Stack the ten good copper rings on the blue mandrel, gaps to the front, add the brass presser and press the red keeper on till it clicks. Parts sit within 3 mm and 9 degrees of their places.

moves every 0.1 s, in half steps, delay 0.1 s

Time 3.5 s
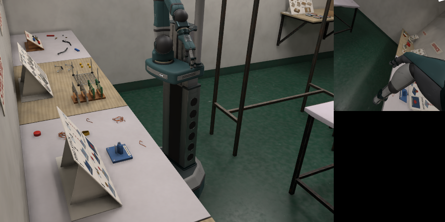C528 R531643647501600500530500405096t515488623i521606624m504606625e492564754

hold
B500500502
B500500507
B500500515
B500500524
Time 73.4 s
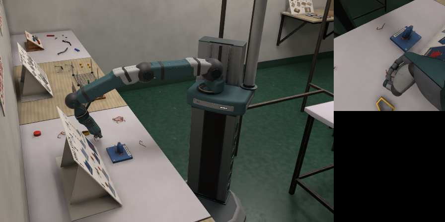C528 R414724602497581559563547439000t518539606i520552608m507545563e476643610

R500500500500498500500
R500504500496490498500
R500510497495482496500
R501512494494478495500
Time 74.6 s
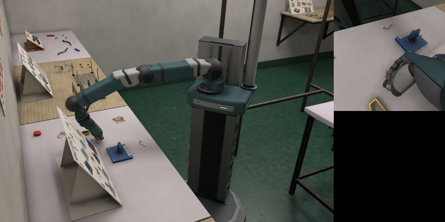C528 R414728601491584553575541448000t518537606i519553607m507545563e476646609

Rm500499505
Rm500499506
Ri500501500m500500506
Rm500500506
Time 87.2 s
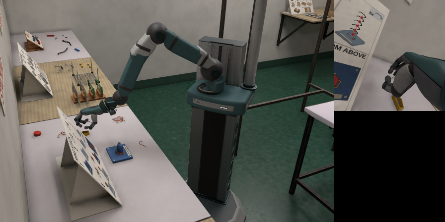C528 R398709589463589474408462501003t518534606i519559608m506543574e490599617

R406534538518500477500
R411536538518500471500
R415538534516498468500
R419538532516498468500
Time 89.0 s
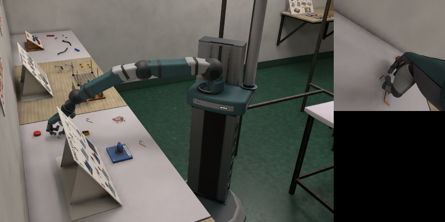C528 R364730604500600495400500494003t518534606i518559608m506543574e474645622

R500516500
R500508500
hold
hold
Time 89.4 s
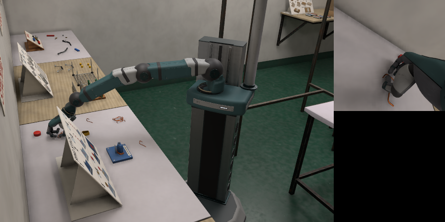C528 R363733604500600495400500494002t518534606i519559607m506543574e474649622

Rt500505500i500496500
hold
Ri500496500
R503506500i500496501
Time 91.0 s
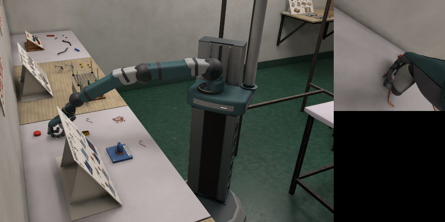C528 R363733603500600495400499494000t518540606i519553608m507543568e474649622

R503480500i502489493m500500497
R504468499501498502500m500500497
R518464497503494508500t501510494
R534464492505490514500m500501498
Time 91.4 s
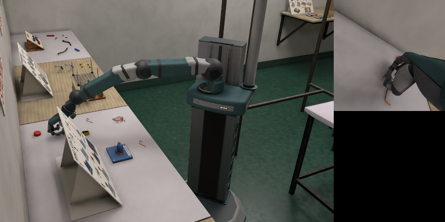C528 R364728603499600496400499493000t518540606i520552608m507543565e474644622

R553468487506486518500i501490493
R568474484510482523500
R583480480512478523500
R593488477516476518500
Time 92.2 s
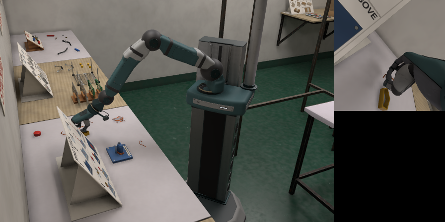C528 R395721597477597510409483462000t518540606i520552608m507544563e485607618

R565520483518480474500
R556520485517482472500
R546518488513486475500
R537516489512488479500
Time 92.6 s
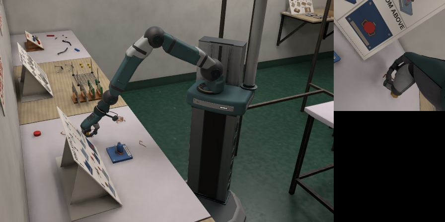C528 R408725594492598520414503449000t518540606i520552608m507544563e488602615

R527520492509490486500
R518522494506494491500
R510514497
R504504499500500497500
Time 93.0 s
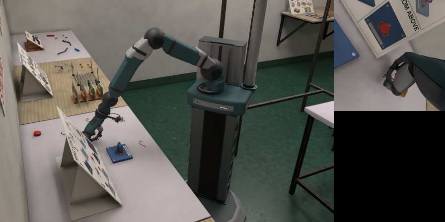C528 R414729593499597525418514444000t518540606i520552608m507544563e488603613

R500500500
hold
hold
hold
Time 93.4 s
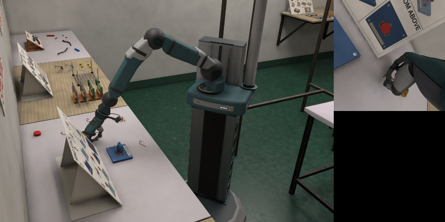C528 R414729593500597525418514444000t518540606i520552608m507544563e488604613

R503510500494504512500
R503520500488508521500
R503520500490508517500
R500510500t501507496i501492495
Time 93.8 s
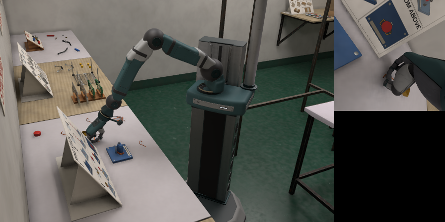C528 R414731592492598520415504447000t518540606i520552608m507544563e487604613

R500504500t500502499i500497499
Rt500499500i500501500
Rt500497500i500503500
Rt500495500i500506500
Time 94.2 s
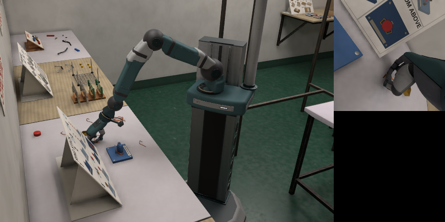C528 R414732592491598519415502447000t518539606i519553608m507544563e487605613

Rt500494500i499508500m500499505
Rt500497500i499508500m500500506
Ri498507501m500500507
Rm500500506
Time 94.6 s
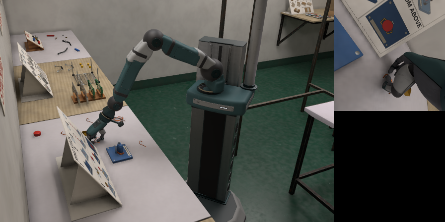C528 R414732592491598519415503447003t518534606i519560607m507544568e487605613

Rm499500505
Ri499501501m499500502
Ri499500501m500500502
Ri500499501m500500501
hold
R500492500i500498500
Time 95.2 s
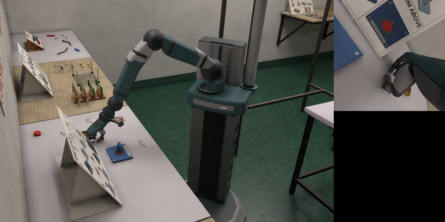C528 R414732592491598519415502447004t518534606i518563608m506543574e487605613

R501484502
R500472503498502501500i500498500
R498468504494506499500
R498472507490516497500
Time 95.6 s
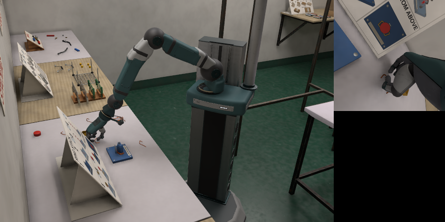C528 R414729593491598519415502448003t518534606i518561608m506543574e488603614

R500482513485524496500
R498490517479532496500
R497496520475538497500
R497502520474540495500
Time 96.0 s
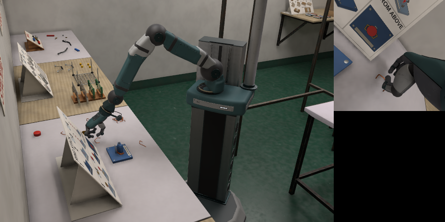C528 R414725594495599510408499462003t518534606i518561608m506543574e490600616

R498504521472540496500
R498502521472542496500
R498502521472540496500
R499506518476534498500
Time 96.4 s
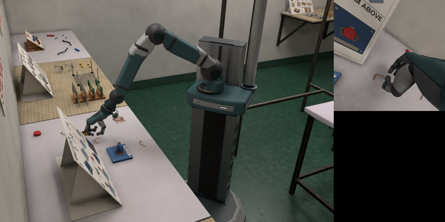C528 R413725598498600491400498491003t518534606i518561608m506543574e489600618

R499512516480528497500
R500520510486520498500
R500526507492512499500
R501520504
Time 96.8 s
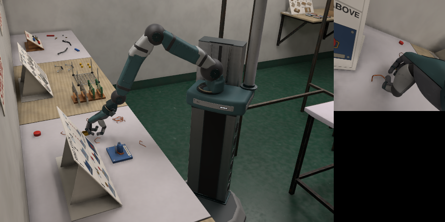C528 R413727600497597477401500512003t518534606i518561608m506543574e488601620

R500508503
hold
hold
hold
hold
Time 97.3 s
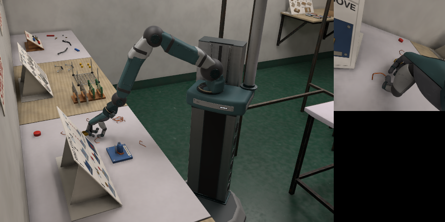C528 R413730601497597476401500514003t518534606i518561608m506543574e487603620

hold
R500508500
R500518500
R500520500
R500514500
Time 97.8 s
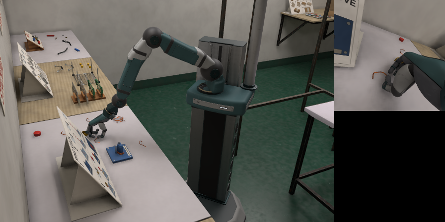C528 R413732601497597476401500514003t518534606i518561608m506543574e486604620

R500508500
hold
hold
Rt500503501i501495501
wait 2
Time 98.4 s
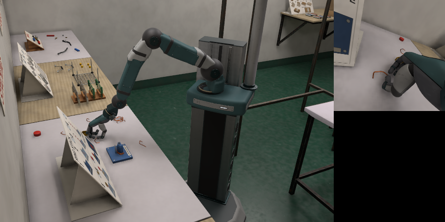C528 R413733601496597476401500514002t518534606i518559608m506543574e485605620

Rt499502500i500495500
Rt499502500i500495500
hold
Rt500502500
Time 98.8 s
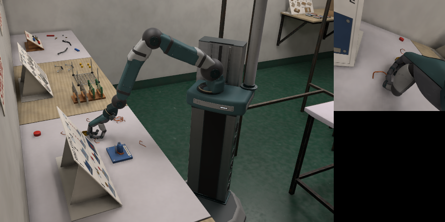C528 R413733601496597476401500514000t518538606i519553608m506544574e485605620

Rt500499500i500499500
Rt500504498i501495497m500500499
Rt501509495i502490494m500500497
Rt502514492i503487491
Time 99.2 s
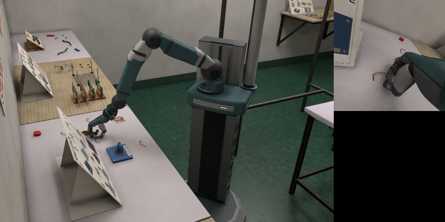C528 R413733601496597476401500514000t518538606i519551607m506543574e485605620

Rm500500497
Ri503487491m500500497
R503502500t501513493i502488492m500500497
R503496500t501512494i502489493m500500497
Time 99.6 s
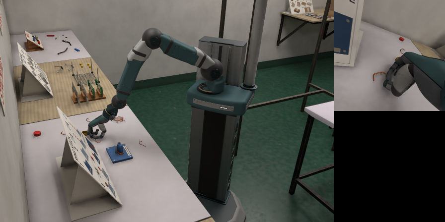C528 R413733601496597476401500514000t518538605i519551607m506544570e485605620

R502486499t501511494m500500497
R502474499t501509495i502490494m500500497
R505458496498500501500t501505497i501494496m500500497
R510446493t501504498i501495497m500500497
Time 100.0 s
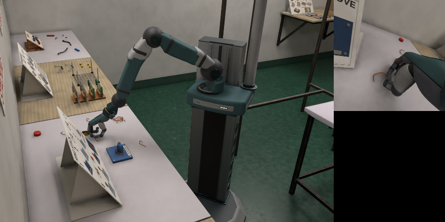C528 R413730601496597476401500514000t518539606i519551608m506544566e486603620

R525440476498496504500t500504498m500501498
R548446454498490507500
R566454435496486508500m500501499
R577462426494484509500t500505497
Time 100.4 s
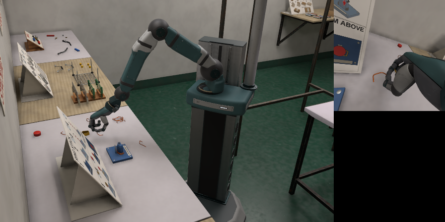C528 R418719596494596474401497511000t518538606i520551608m506545563e493594619

R580468424494484509500t501506496i501494495
R579470422494482509500t501507496i501493495
R573476427494482509500t501508495i501492494
R563486435493484508500t500510495i500491494
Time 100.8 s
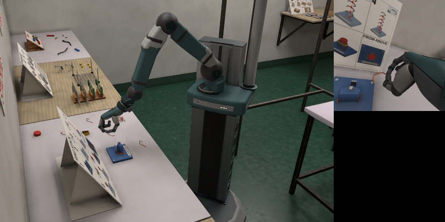C528 R434711581491595470400490500000t519538606i521551608m506545563e503586613

R547504452495490504500t501510494i501490493
R525520471497494502500
R512526486t501507496i501493495
Rt501504498i501496497
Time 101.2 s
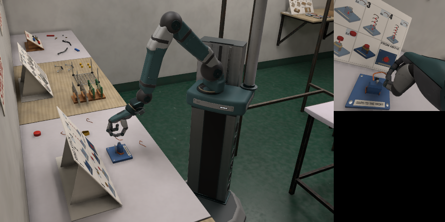C528 R443711572489594466401486492000t518539606i519551608m506545562e505585608

hold
hold
hold
hold
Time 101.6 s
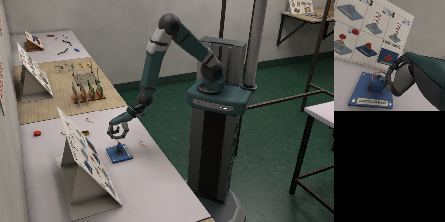C528 R444713571489593466401486492000t518538606i520551607m506545562e504586607

R500500500500500500500
hold
hold
R498506501506498488500
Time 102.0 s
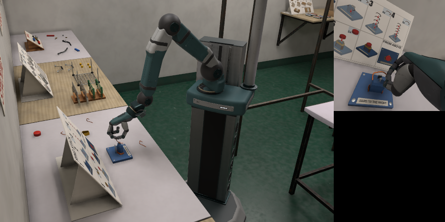C528 R444713571489593466401486492000t518538606i519551607m506545562e504586607

R498510501515498476500
R498512501517498470500t501505497
R500512503517498472500t501506496i501494497
R500514503511498482500t501507496
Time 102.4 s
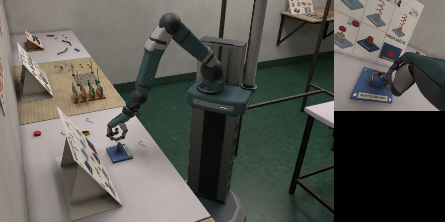C528 R444716571505597475401502490000t518538606i519551607m506545562e505586608

R501514502t501506496
R500510500t501504497i501496498
R500506500t500503498i500497498
Rt500501499i500499499
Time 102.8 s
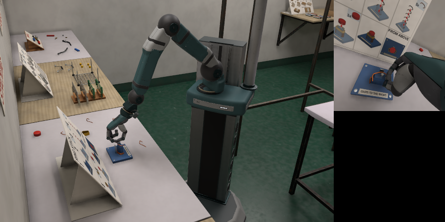C528 R445718572511597478401508489000t518538606i520551608m506545562e504587607

Rt500499500i500501500
Rt500497500i500503500
Rt500495500i499506500
Rt499484500i498517500m500499505
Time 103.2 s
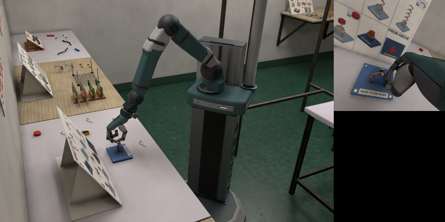C528 R445718572510597478401508489000t518536606i519553608m506545562e504587607

Rt499488501i498517500m500499506
Rm500500506
Rt499497500m500500506
Rm500500505
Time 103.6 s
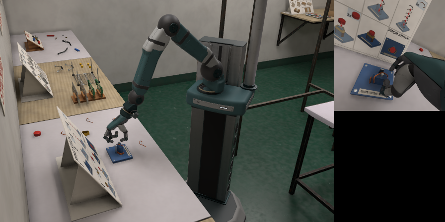C528 R445718572510597478401508489019t517524607i517570608m506544569e504587607

Rm500499504
hold
hold
R500492500m500500501
R500484500t501506500i500494500
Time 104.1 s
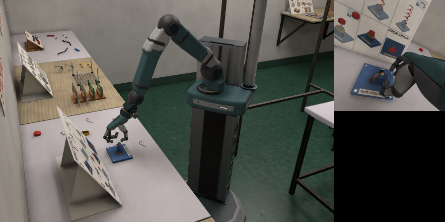C528 R445718572510597478401508489020t517523606i517571608m506543574e504587607

R500480500t501507500i500498499
R502478499t500505499i500495498m500500498
R503482498502494503500t500502500i501495500m500501500
R505488494505488504500i500496501
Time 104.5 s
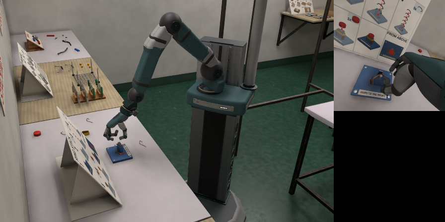C528 R445714572510597478401508489012t517528606i517567607m506543574e506585608

R507492490509482506500t500501500i500496501m500500501
R508496487512476509500t500502500i500495500
R512498483516470511500t500503500
R516500481517464512500t501504500i501495500
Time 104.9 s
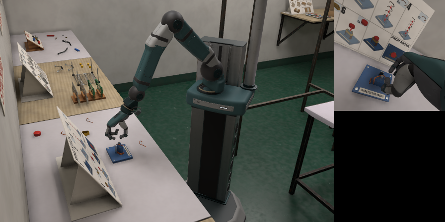C528 R446713570508598485403505478008t517530606i518562608m506544574e508583608

R516500478518462514500i501495500
R516500478518462514500t500503500i500495500
R516500478518462514500t500503500i500495500
R516500478518462514500t500503500i501495500
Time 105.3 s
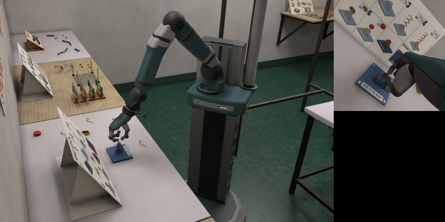C528 R449713567501600499412500453001t518534606i519556608m506543574e509583605

R516502481517466512500t500503498i501496498m500500499
R514502485513472510500t500503500i500498500m500500501
R510500487509480508500t500503500
R507500490506486505500t500503501m500500501
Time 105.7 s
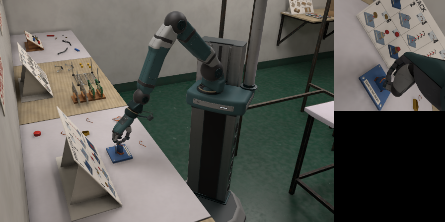C528 R451713564491599510425500433000t518537605i519551607m506543574e511583603

R505500494504492502500t500504501
Rt500504500
Rt500504497i501495497m500500499
Rt501509493i502490493m500500497
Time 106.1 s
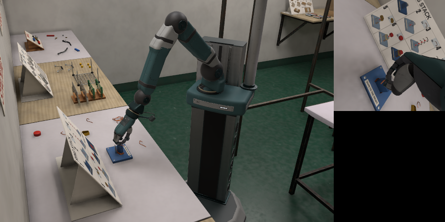C528 R452713562488599512430500428000t518541607i519552609m506543574e511583602

Rt502514490i503485489
Ri503486490m500500497
Rt502514491m500500497
Rm500500497
Rm500500497
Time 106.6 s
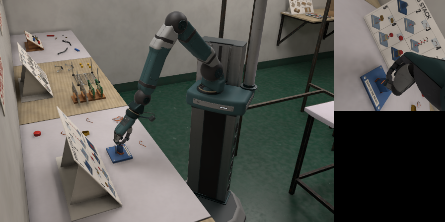C528 R452713562488599512430500428000t517540606i519551608m507543569e511583602

Rm500500497
Rm500500497
R501500504496506501500m500500497
R499502508488514501500m500500497
R498504511483520500500m500501498
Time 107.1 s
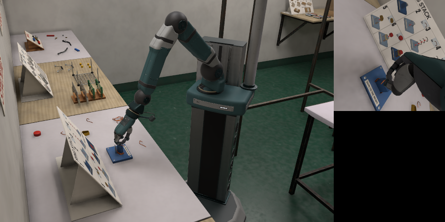C528 R452713563488599511429499429000t517540606i519551608m507543566e511583602

R500504513480524500500m500501498
R500504513477526500500m500501499
R498504514477526500500m500501499
R499506516479524498500
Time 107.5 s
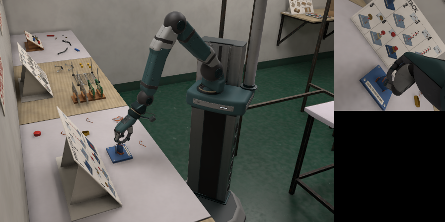C528 R452714564489599499419490442000t517540606i519551608m507544563e510584603

R500506513480522500500
R500508510483516500500
R500510507490510500500
R500512503494506499500
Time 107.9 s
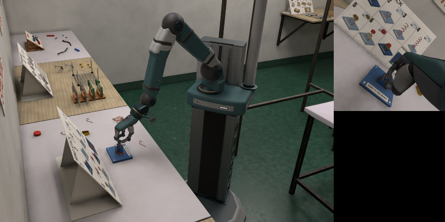C528 R452715566488598487411483457000t517540606i519551608m507545563e508585604

R498510501
R498510501
R498510501
R496508498
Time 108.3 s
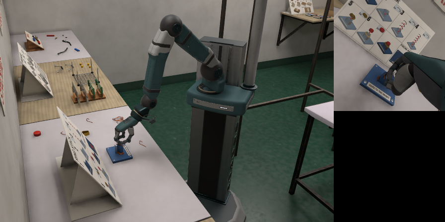C528 R452717567488598485410483460000t517540606i519551608m507545563e506587603

R494502495
R491500492
R491498492
R490500493
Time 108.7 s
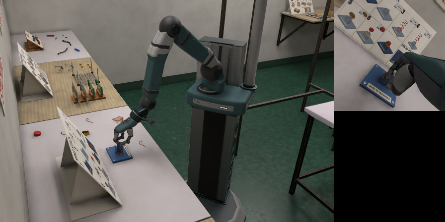C528 R451718566488598484410483460000t517541606i520550607m507545563e505588603

R490498493501498502500
R493500490
R496502488500498500500
R500504490
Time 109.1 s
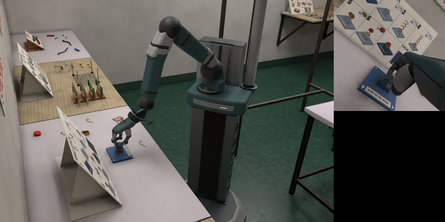C528 R449718564488598485410482459000t517541606i520550607m507545563e505588602

R503508490500498500500
R503512490
R503516490
R502520493
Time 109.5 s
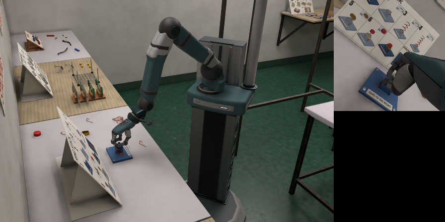C528 R449718563488598484411482458000t517541606i520550607m507545563e505589601

R501520492500498500500
R501514494
R502510496
R504498495500498500500t502509494i502493494m500500502
